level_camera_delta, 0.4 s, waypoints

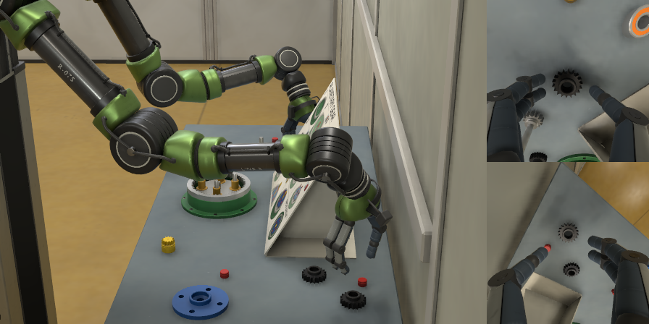R 194 751 1292, 0 100 0, -81 0 -58, 58, tips 0 -38 146, 12 37 147, -12 37 147. L 140 821 1985, -1 100 0, 57 0 -82, 63, tips 0 40 146, 12 -40 147, -12 -40 147. Base. Camera 852, -1 39 92, 100 2 0

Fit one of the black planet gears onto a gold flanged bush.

R500500500500500500501t500500500i500500500m500500500 L500512500500500500495t500498500i500502500m500502500 B500500500
